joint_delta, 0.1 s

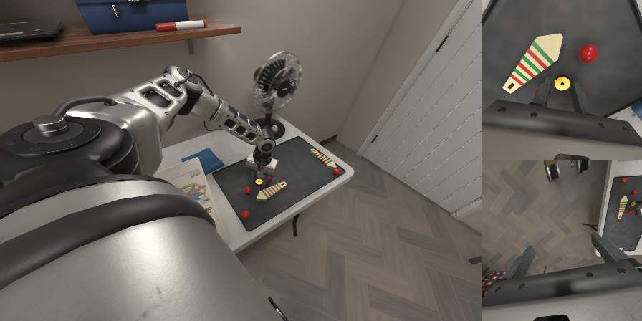R joints 104 32 -68 101 -71 116 -104, 385 -120 1201, 0 0 -100, 0 100 0, 110. L joints 78 51 -119 82 86 -51 60, 438 335 766, 0 0 -100, -43 90 0, 38. Torso joints 455. Base. Head 49 46. Camera 93 61 1330, 46 52 -72, 75 -66 0

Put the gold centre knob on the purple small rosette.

L492495501492499505499500 B500500500 E500500
